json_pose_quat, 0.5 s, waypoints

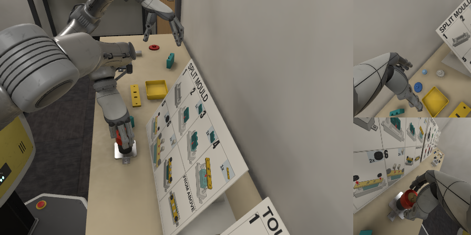R 414 138 75, 1 0 -100, 51 -86 0, 65, tips 12 10 134, 26 92 136, 7 91 136, -11 44 71. L 494 460 245, 0 0 -100, -100 0 0, 104, tips 9 10 133, 25 -112 135, 7 -113 135, -11 -113 131. Camera 602 -385 625, -4 75 -66, 100 8 4
{"right": {"position": [0.414, 0.138, 0.075], "rotation": [0.001, 0.964, 0.265, 0.002], "gripper": 0.065, "thumb": [0.012, 0.010, 0.134], "index": [0.026, 0.092, 0.136], "middle": [0.007, 0.091, 0.136], "ring": [-0.011, 0.044, 0.071]}, "left": {"position": [0.494, 0.460, 0.245], "rotation": [0.001, 0.707, -0.707, 0.000], "gripper": 0.104, "thumb": [0.009, 0.010, 0.133], "index": [0.025, -0.112, 0.135], "middle": [0.007, -0.113, 0.135], "ring": [-0.011, -0.113, 0.131]}}

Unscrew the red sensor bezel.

{"right": {"position": [0.414, 0.138, 0.074], "rotation": [0.001, 0.966, 0.259, 0.002], "gripper": 0.056, "thumb": [0.013, 0.014, 0.134], "index": [0.026, 0.088, 0.136], "middle": [0.007, 0.085, 0.136], "ring": [-0.011, 0.043, 0.071]}}
